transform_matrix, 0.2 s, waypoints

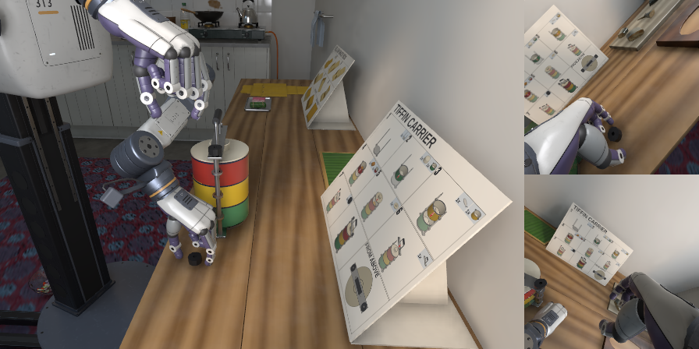R 579 -221 333, 0 0 -100, 96 30 0, 25, tips 15 19 124, 15 75 125, 6 44 74, -10 40 66, -21 39 60. L 543 -167 18, 0 0 -100, -99 -11 0, 31, tips 15 -13 125, 15 -75 126, 6 -43 74, -10 -40 66, -22 -39 60. Base. Camera 867 -586 473, -35 81 -47, 91 41 1
right matrix: -0.296 0.955 0.001 0.579 0.955 0.296 -0.002 -0.221 -0.002 0.000 -1.000 0.333; gripper: 0.025; thumb: 0.015 0.019 0.124; index: 0.015 0.075 0.125; middle: 0.006 0.044 0.074; ring: -0.010 0.040 0.066; little: -0.021 0.039 0.060
left matrix: 0.111 -0.994 -0.003 0.543 -0.994 -0.111 0.003 -0.167 -0.003 0.002 -1.000 0.018; gripper: 0.031; thumb: 0.015 -0.013 0.125; index: 0.015 -0.075 0.126; middle: 0.006 -0.043 0.074; ring: -0.010 -0.040 0.066; little: -0.022 -0.039 0.060
base: 0.000 0.000 0.000

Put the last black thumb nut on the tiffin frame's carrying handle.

right matrix: -0.296 0.955 0.000 0.580 0.955 0.296 -0.002 -0.221 -0.002 0.000 -1.000 0.332; thumb: 0.014 0.019 0.124; index: 0.016 0.075 0.125; middle: 0.006 0.043 0.073; ring: -0.010 0.040 0.065
left matrix: 0.111 -0.994 0.005 0.543 -0.994 -0.111 0.000 -0.167 0.001 -0.005 -1.000 0.018; gripper: 0.026; thumb: 0.015 -0.018 0.125; middle: 0.006 -0.044 0.075; little: -0.021 -0.039 0.060
